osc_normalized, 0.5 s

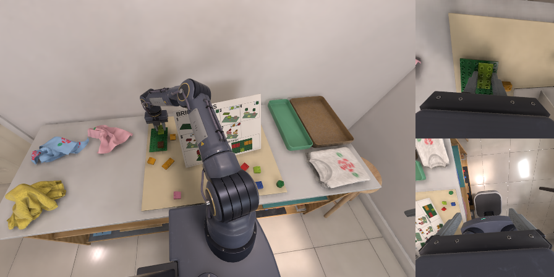R 375 32 485, 0 0 -100, 0 -100 0, 110. L -198 719 52, 0 0 -100, 100 -2 0, 31. Base. Head 82 55. Camera -19 74 832, 8 57 -82, 99 -14 0

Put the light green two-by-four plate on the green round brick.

[0.000, 0.000, 0.000, 0.000, 0.000, 0.000, -1.00, 0.000, 0.000, -0.030, 0.000, 0.000, 0.000, 0.17, 0.000, 0.000, 0.000, 0.000, 0.000]
